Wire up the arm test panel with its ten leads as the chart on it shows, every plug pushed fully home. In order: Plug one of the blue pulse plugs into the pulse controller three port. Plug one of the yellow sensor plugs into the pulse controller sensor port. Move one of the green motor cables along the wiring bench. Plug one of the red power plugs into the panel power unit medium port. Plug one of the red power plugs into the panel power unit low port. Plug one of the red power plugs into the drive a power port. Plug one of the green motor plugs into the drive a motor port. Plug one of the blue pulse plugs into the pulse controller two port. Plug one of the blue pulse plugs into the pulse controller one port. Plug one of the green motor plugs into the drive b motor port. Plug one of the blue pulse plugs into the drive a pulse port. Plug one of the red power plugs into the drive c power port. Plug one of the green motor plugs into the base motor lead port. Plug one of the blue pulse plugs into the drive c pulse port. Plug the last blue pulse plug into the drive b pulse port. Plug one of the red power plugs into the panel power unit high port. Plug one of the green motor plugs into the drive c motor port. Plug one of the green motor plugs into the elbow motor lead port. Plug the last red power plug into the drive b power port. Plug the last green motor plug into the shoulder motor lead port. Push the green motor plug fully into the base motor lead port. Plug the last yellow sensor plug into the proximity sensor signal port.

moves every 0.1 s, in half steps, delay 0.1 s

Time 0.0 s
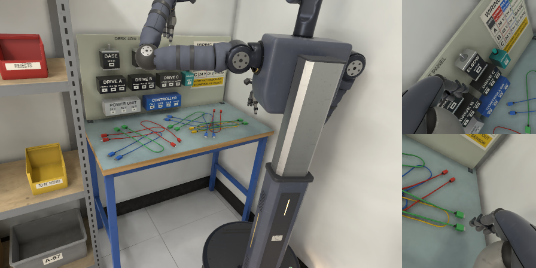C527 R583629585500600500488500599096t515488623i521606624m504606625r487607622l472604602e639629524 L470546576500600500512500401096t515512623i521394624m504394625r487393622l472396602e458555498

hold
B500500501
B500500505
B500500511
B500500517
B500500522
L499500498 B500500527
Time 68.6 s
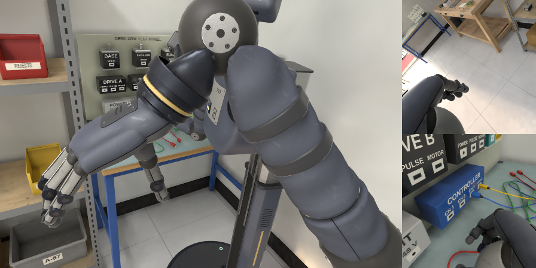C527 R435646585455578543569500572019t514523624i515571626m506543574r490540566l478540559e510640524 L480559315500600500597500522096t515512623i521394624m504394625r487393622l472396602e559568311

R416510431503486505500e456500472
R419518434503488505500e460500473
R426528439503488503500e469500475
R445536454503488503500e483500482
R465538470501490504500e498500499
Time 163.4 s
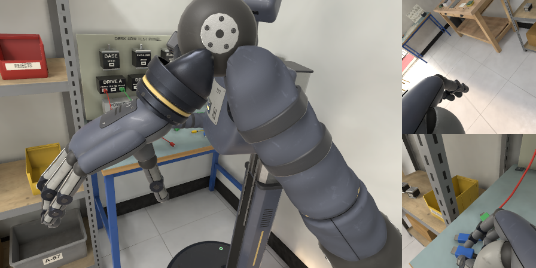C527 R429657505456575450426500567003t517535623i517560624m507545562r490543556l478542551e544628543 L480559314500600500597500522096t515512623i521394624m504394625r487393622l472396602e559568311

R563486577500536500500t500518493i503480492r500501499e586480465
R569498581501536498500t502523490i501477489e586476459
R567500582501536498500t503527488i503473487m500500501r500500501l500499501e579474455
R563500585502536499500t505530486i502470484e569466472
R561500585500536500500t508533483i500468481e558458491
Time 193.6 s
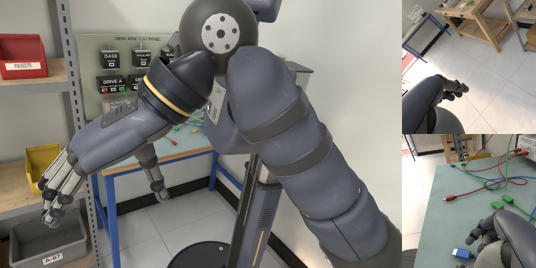C527 R527655577508574433401500488016t515525624i515570625m506543574r490540566l479539560e575604544 L480559315500600500597500522096t515512623i521394624m504394625r487393622l472396602e559568311

R499500498500498500500
hold
R500500500
R495506497
R483522490500502500500
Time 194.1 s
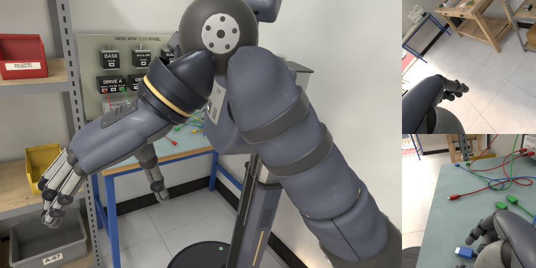C527 R527656576509574434401500487016t515525624i515570625m506543574r490540566l479539560e575605544 L480559315500600500597500522096t515512623i521394624m504394625r487393622l472396602e559568311

R478536485500504500500
R482544486
R489542490
R493532496
R496520499
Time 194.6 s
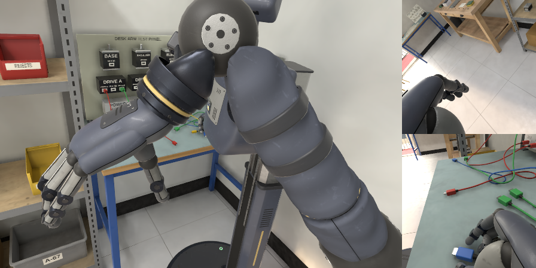C527 R523666573508574433401500488016t515525624i515570625m506543574r490540566l479539560e572610542 L480559315500600500597500522096t515512623i521394624m504394625r487393622l472396602e559568311

hold
R500506500
Rt498500500
hold
R500504500t498505500i499495500
hold
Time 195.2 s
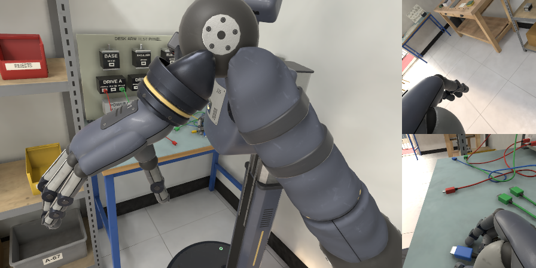C527 R523666573508574433401500488016t517524625i516569626m506543574r490540566l479539560e571610543 L480559314500600500597500522096t515512623i521394624m504394625r487393622l472396602e559568311

R500502500
Rt499505500i500493500
Rt499505500i500493500
Ri501493500
Rt499505500i501491499
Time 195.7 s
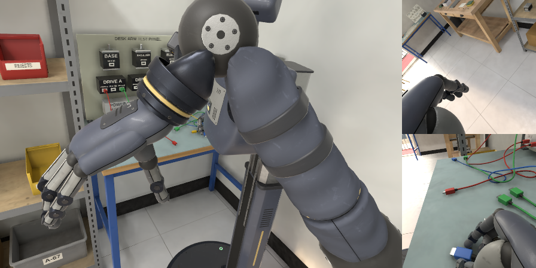C527 R522666573507574433401499488006t516531625i516563626m506543574r490540566l479539560e571610543 L480559314500600500597500522096t515512623i521394624m504394625r487393622l472396602e559568311

Rt499505500i501491499
Rt499504499i500494498
Rt499508497i501489496m500500498r500500498l500501498
Rt500514495i502485494m500500497r500500497l500500497
Ri502485495m500500497l501500497
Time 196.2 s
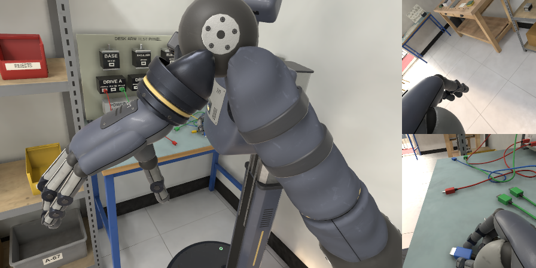C527 R522666573508574433401500488004t516532625i516559626m506543572r490540564l479539558e571610543 L480559314500600500597500522096t515512623i521394624m504394625r487393622l472396602e559568311

Rt500515495i503485495m500500497r500500497l501500497
R502490499500502500500m500500497r500500497
R501466498500506500500m500500497l500500498
R501436498500510500500t500510497i501489496m500500497r500500497l500500498
R501412496500512500500t501506499i500492498m500500497l500500498
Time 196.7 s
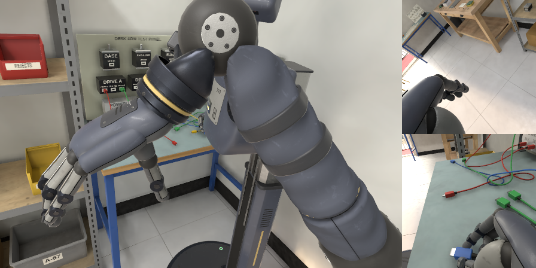C527 R522659573505574433400500492004t515533624i517560626m506544568r491540560l479539555e575608540 L480559315500600500597500522096t515512623i521394624m504394625r487393622l472396602e559568311

R495406497500518500500t501507498m500500497r500501498l500501498
R488418501500528500500t501509497i501491497m500501498
R483442505500534500500t502511497i502489497m500501498r499501499l500501499
R479470507500538500500t502512497i502488496m500501498r499501499l500501499e504524460
R473488509500538500500t501511497i501490497e495536458
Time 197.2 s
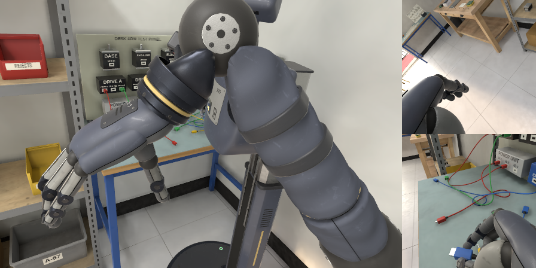C527 R519641574488575435402500518005t516532624i516559626m506545564r490541558l479541552e581605532 L480559315500600500597500522096t515512623i521394624m504394625r487393622l472396602e559568311

R471496508500538500500t501509498i501491497r500501499l500501499e503516464
R471498509500538500500t501508498i501492498r500501499e510504466
R473500509500540500500m500500501r500501500
R473498507500540500500l500499501
R472498505502538499500
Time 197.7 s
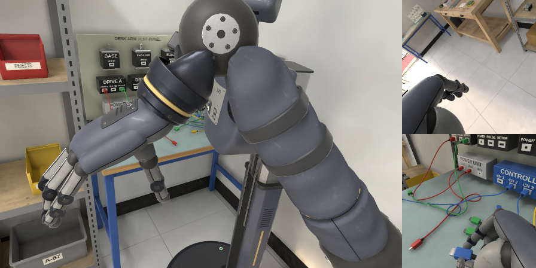C527 R510640576466575443415501552005t516532625i515560626m506545564r490542557l478541552e582609522 L480559315500600500597500522096t515512623i521394624m504394625r487393622l472396602e559568311

R470498506502538499500m500500501r500500501
R470498506502538499500
R470496506502538499500
R470496504500540500500
R472496503500540500500e511490470
